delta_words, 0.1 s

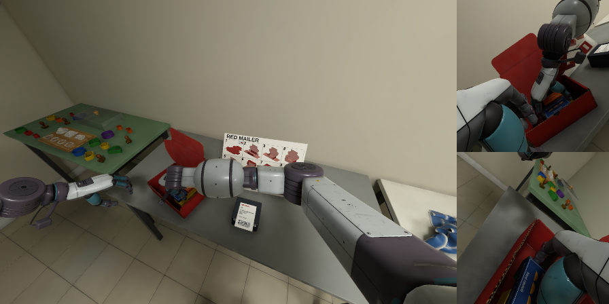R -275 684 454, 12 98 16, -80 0 59, 100, tips 21 -5 153, 30 115 155, 6 116 154. L -439 552 339, 16 97 19, -62 25 -74, 42, tips 21 -27 153, 30 -90 155, 6 -89 154. Base. Head 0 42. Camera 1517, 0 67 74, 100 0 0

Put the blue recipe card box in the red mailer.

R right 0 tipaway 0 close 15t500514502i500490501m500494500 L right 0 tipaway 0t500500500i500501500m500500500 B500500500
